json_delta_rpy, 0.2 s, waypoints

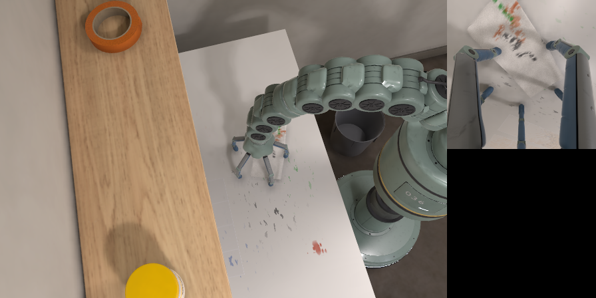R 238 -469 12, 1 -1 -100, 93 36 0, 152, tips 0 -78 192, 85 -28 190, 53 73 190, -46 64 192, -74 -24 192. Camera 648 -246 1341, -27 -24 -93, -53 84 -6

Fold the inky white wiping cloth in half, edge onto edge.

{"arm": {"position": {"x": 0.0, "y": -0.5, "z": 0.1}, "rotation": {"roll": -0.2, "pitch": -0.2, "yaw": 0.0}, "grip": 0.81, "thumb": {"thumb_x": 0.0, "thumb_y": -2.8, "thumb_z": 0.0}, "index": {"index_x": -7.0, "index_y": 2.0, "index_z": 1.0}, "middle": {"middle_x": -6.0, "middle_y": -8.0, "middle_z": 2.0}, "ring": {"ring_x": -0.6, "ring_y": 0.6, "ring_z": -0.1}, "little": {"little_x": -1.0, "little_y": -0.1, "little_z": -0.1}}}
